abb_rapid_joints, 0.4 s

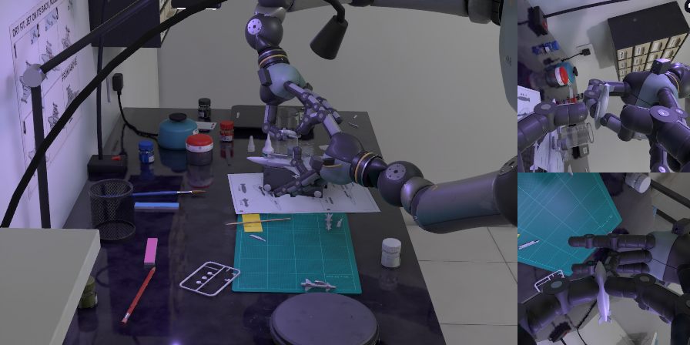R joints 89 31 -86 85 -64 38 7, 538 7 934, -27 68 -68, -74 31 60, 3, tips 0 -13 129, 23 82 143, 0 8 131, -23 83 143. L joints 70 58 -117 126 45 -12 -143, 539 54 946, 71 -70 5, -25 -18 95, 24, tips 0 22 129, 23 -102 129, 0 -20 131, -23 -102 129. Torso joints 633. Base. Camera 609 1399 1476, 0 -91 -41, -100 -1 1
T_ROB_R: MoveAbsJ [89.4,31.3,-86.3,84.5,-64.2,37.9,6.6], vmax, fine, tool0;
T_ROB_R: g_MoveTo 3.2;
T_ROB_R: Set_thumb [0.0,-12.9,129.1];
T_ROB_R: Set_index [23.0,82.3,143.2];
T_ROB_R: Set_middle [0.0,8.0,130.8];
T_ROB_R: Set_ring [-23.0,82.5,143.0];
T_ROB_L: MoveAbsJ [70.0,57.9,-117.4,126.4,44.6,-11.8,-143.4], vmax, fine, tool0;
T_ROB_L: g_MoveTo 24.0;
T_ROB_L: Set_thumb [0.0,21.7,128.5];
T_ROB_L: Set_index [23.0,-102.2,129.2];
T_ROB_L: Set_middle [0.0,-19.9,130.5];
T_ROB_L: Set_ring [-23.0,-102.4,129.2];
Set_torso [633.0];
Set_base [0.0,0.0,0.0];

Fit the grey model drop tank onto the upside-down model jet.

T_ROB_R: MoveAbsJ [93.9,31.6,-91.3,86.1,-65.3,36.4,-7.0], vmax, fine, tool0;
T_ROB_R: g_MoveTo 0.2;
T_ROB_R: Set_thumb [0.0,-10.0,127.8];
T_ROB_R: Set_index [23.0,82.2,143.3];
T_ROB_R: Set_middle [0.0,2.8,128.3];
T_ROB_R: Set_ring [-23.0,82.2,143.2];
T_ROB_L: MoveAbsJ [78.9,61.5,-116.5,131.7,23.0,-22.3,-123.4], vmax, fine, tool0;
T_ROB_L: g_MoveTo 18.2;
T_ROB_L: Set_thumb [0.0,18.9,127.5];
T_ROB_L: Set_index [23.0,-100.4,130.8];
T_ROB_L: Set_middle [0.0,-15.0,128.7];
T_ROB_L: Set_ring [-23.0,-100.5,131.0];
Set_base [0.0,0.2,0.0];
